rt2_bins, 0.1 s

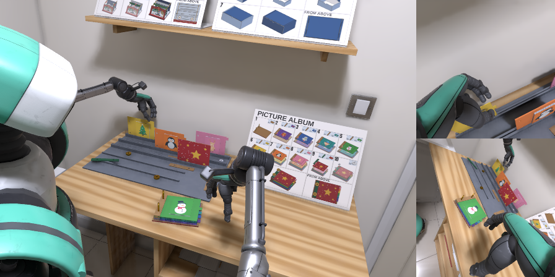R 482 20 168, -1 -2 -100, 6 100 -2, 86, tips 16 -4 124, 24 97 126, 6 97 125, -10 41 66, -21 39 60. L 489 691 148, 29 -17 -94, -71 -69 -10, 22, tips 15 -29 124, 24 -66 125, 7 -65 125, -10 -40 66, -21 -39 60. Base. Camera 147 -502 679, 42 78 -45, 89 -44 8

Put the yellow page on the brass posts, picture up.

0 128 128 128 128 128 128 28 128 128 128 128 128 128 128 128 128 128 128 128 128 128 128 129 132 128 128 128 131 197 128 128 128 128 128 128 128 128 128 128 128 128 128 128 128 128 128 128
